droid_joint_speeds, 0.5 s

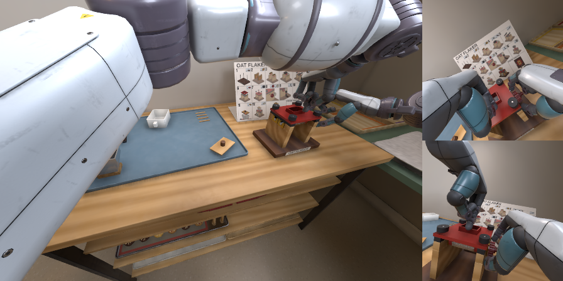R joints 90 94 -57 108 135 -22 -21, 715 -471 126, 37 51 -78, 87 11 48, 28, tips 22 25 153, 22 91 154, 9 55 89. L joints 145 -15 -91 74 72 -92 95, 691 -396 178, 1 -1 -100, -99 -12 0, 0, tips 30 -54 100, 26 -59 153, 8 -54 93. Torso joints 279. Camera 263 -9 400, 78 -8 -62, -11 -99 0

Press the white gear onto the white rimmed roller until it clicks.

[0.02, 0.00, -0.02, -0.07, 0.11, -0.05, -0.12, 0.77, 0.000, 0.000, 0.000, 0.000, 0.000, 0.000, 0.000, -0.002, 0.002, 0.02, 0.02, 0.03, 0.00, 0.01, -0.02, -0.03, 1.00, 0.000, 0.000, 0.000, 0.000, 0.000, 0.000, 0.000, 0.000, 0.000, 0.000]
